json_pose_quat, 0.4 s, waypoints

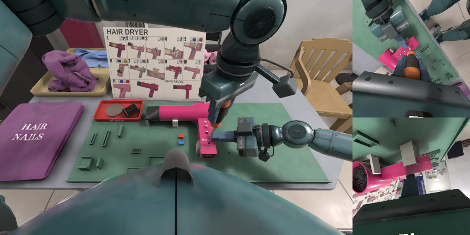R 354 -124 93, 24 86 -46, -96 27 0, 0. L 335 -102 232, 0 0 -100, -57 82 0, 29. Base. Head 0 52. Camera 104 0 510, 62 0 -78, 0 -100 0
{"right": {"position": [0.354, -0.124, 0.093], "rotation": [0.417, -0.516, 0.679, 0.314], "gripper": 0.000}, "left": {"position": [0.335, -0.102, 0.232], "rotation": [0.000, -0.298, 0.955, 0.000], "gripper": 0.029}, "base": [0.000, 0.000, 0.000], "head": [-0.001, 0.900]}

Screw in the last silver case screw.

{"right": {"position": [0.354, -0.125, 0.090], "rotation": [0.412, -0.517, 0.681, 0.313]}, "left": {"position": [0.336, -0.106, 0.231], "rotation": [0.001, 0.177, 0.984, 0.001], "gripper": 0.000}}
